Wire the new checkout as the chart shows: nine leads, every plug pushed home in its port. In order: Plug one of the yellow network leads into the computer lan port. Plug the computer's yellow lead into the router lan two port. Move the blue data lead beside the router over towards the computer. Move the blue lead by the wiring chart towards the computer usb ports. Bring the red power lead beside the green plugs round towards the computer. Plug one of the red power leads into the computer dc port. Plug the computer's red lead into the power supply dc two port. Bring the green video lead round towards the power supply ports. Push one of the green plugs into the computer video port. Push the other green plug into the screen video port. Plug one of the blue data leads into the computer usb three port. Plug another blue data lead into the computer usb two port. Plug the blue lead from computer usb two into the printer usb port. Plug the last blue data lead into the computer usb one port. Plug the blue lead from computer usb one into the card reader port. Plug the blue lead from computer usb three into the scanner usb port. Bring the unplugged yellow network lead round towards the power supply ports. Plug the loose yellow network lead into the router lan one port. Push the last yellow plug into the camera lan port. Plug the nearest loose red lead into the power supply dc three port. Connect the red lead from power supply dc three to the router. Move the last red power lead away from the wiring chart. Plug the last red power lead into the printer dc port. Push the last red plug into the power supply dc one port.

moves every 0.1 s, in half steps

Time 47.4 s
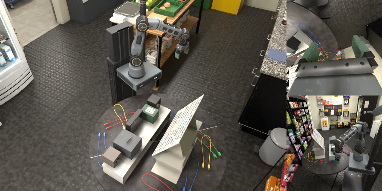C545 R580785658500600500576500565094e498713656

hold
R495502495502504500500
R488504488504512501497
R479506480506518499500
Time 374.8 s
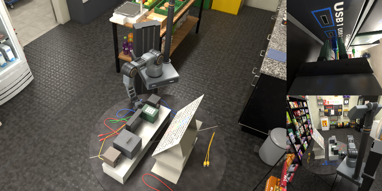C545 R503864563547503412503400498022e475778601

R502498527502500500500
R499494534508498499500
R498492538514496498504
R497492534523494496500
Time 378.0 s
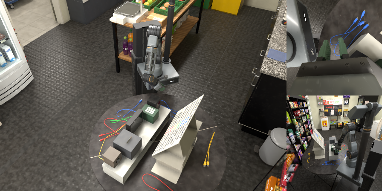C545 R543821595561575524528508404026e521716634

R567526474510534502500
R563526474510532502500
R563526474510534502500
R563526472510534502500
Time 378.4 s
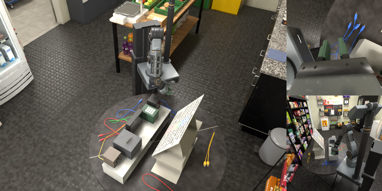C545 R557827590565575515503517401026e526718629

R563528474510534502500
R566534470508532499500
R568538468505532497500
R562546466497530493500
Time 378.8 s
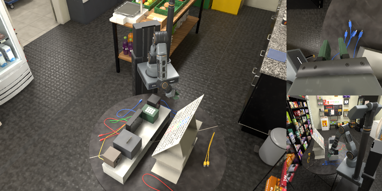C545 R572834583567574504480523405026e532722621

R556554467490526488504
R548562467482520485500
R539566470476514484500
R533566473475512482500
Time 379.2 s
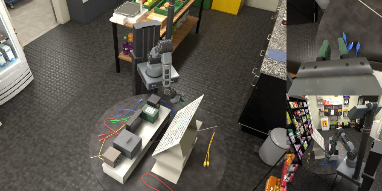C545 R584847577574566486469515406026e540733608

R527562474474512484504
R522554477478510486500
R519546481482508489500
R515536484485506492500
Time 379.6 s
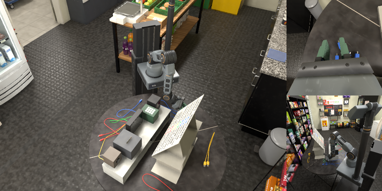C545 R590858572579554471464504407030e547747597

R510528487489506494500
R503516494494504497503
hold
R500500500498500500495
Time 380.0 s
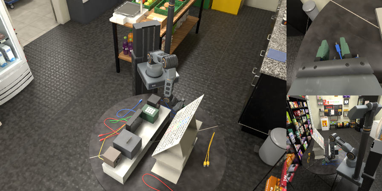C545 R591862570580550467461500408033e549753594

R500500500
hold
R498500500502500500505
hold
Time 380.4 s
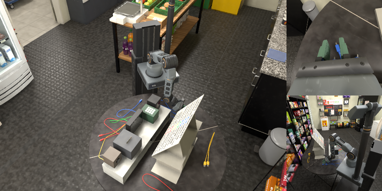C545 R591862570580550467462500408028e549753594

R500500500
hold
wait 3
R500508498
R501516496498502500503
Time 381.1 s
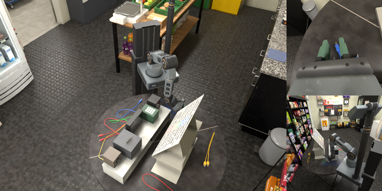C545 R591863570580550467461500408028e549753594

R499522496
R499522496500500500497
R498524498
R498522498500500500493
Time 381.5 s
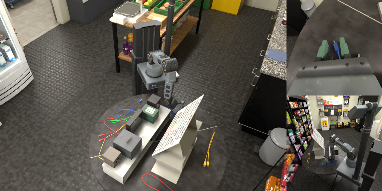C545 R591868569580549466461500408031e549758592

R500520500
R500516500
R500512500
R500508500
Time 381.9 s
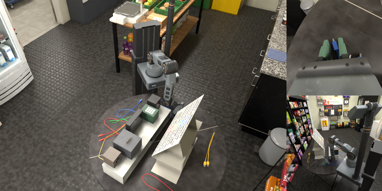C545 R591872569580549466461500408024e550762590

hold
hold
hold
R500500500500500500476
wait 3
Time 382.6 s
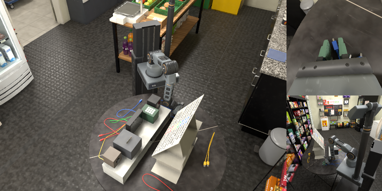C545 R591872569580549466461500408022e550763590

hold
hold
hold
hold
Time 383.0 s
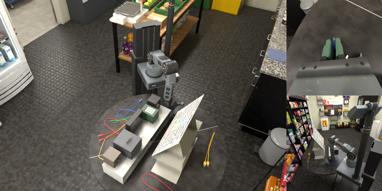C545 R591872569580549466461500408012e550763590

hold
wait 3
R500490500
R502478502
R503466505
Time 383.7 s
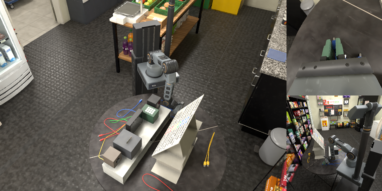C545 R591870570580549466461500408012e550760591

R501458504
R499454506502500502500
R495454507501498506500
R489456506503496509500
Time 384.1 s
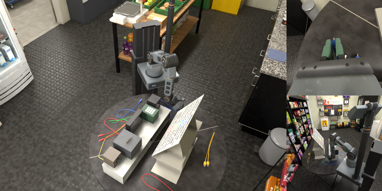C545 R591860571579551467461499408012e549750596

R481458505504494511500
R477462506504492515500
R474462508505492517500
R473462506505492517500
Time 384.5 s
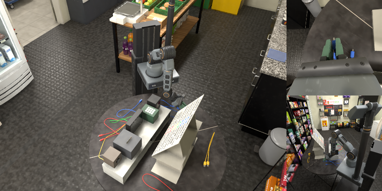C545 R586851573575561473466499406012e543738604

R473464504506492515500
R473464504506492515500
R473464506505492517500
R471462505503492517500
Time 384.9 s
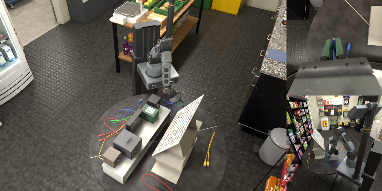C545 R580843574568570480472499404012e538728613

R470460507503492517500
R470462509504490515500
R470466511504490513500
R468468511502490511500
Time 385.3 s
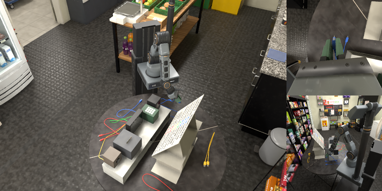C545 R573834576561578486479499402012e534721623

R468470513501488506500
R465472515499486504500
R465476517498484500500
R467480519496484497500
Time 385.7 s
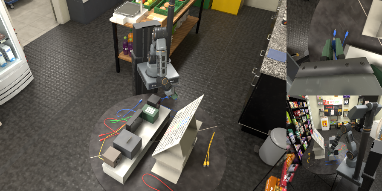C545 R565828579560580492490497401012e530718630

R469482517496484497500
R473484514496486497500
R478488511496490497500
R487494506
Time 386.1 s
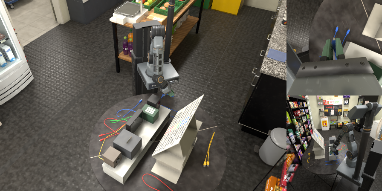C545 R559824583562578495500494400012e527716634

hold
hold
hold
hold
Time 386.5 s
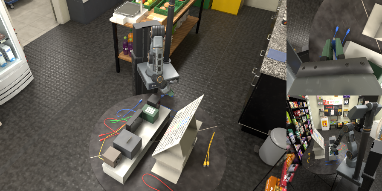C545 R559824583562578495500494400012e526716634

hold
hold
hold
hold
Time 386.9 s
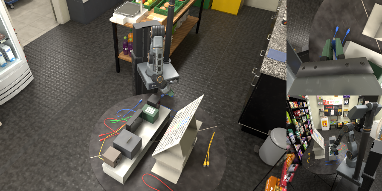C545 R559824583562578495500494400012e526716634

hold
R504494501
R508488501
R512484502502502500500
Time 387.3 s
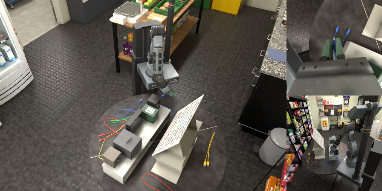C545 R560823583562578495500494400012e527716636

R512482502502504500500
R512480500
R512478498500502500500
R515478496502504500500
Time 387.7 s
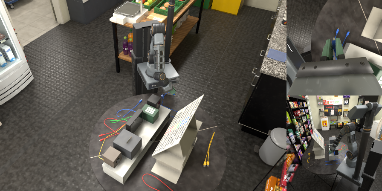C545 R562819583562579495498495400012e527715640

R514480498
R514478498500502498500
R514478498500504498500
R514480500502504500500
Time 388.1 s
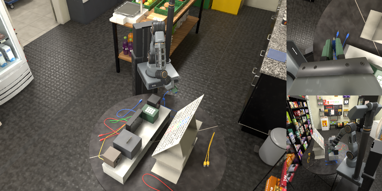C545 R566814583562578494495496400012e528714644

R516480501
R514480498502502500500
R512478498502504500500
R512478500
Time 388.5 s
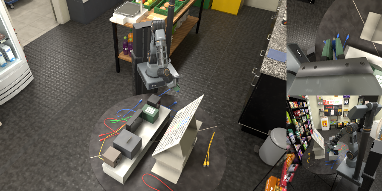C545 R569809582561579494493498400012e528713647

R512480498500504498500
R513480496
R513480496502502500500
R514480498502502500500
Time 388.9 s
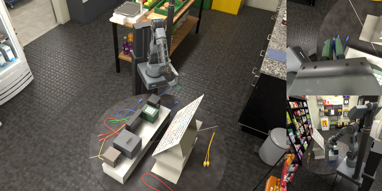C545 R572805582562579493490498400012e528713650

R514480500500504500500
R512480500500504500500
R512480500
R512482500502502500500
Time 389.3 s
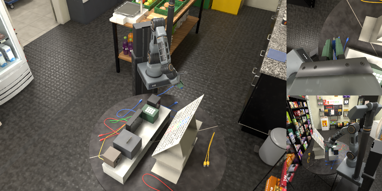C545 R575800582561579492488499401012e527712653

R510484500
R508488499500502498500
R506490499
hold
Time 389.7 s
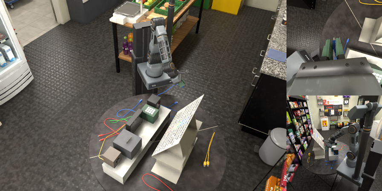C545 R577798582562578491487500401012e527712655

hold
hold
hold
hold
R489502502500496500500
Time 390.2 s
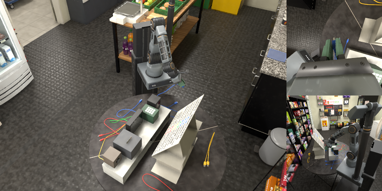C545 R577797582562578492487499401012e527712655

R477504506498490498500
R466506513497486493500
R459508518495482491500
R452512521495478491500
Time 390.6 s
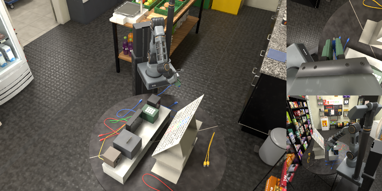C545 R568799585567575497499497400012e526712655

R446512520494476489500
R444514521494474489500
R444514521495474491500
R444514521495474491500
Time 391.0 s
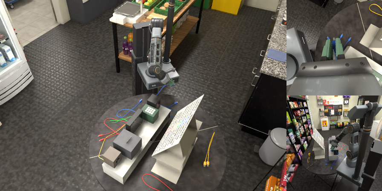C545 R556802590572569507518491402012e525713652

R444514521496474489500
R446514522496476489500
R446516520493476491500
R445520517491480492500
